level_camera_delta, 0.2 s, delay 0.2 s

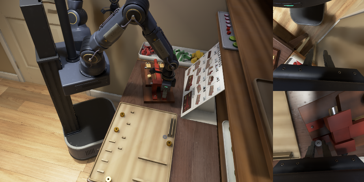R 187 781 779, 0 100 0, 23 0 97, 20. L -124 663 1303, 0 100 0, -40 0 92, 30. Base. Camera 1601, 2 70 71, 100 -3 0

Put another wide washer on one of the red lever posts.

R502501500500500500480 L500500500 B500500500
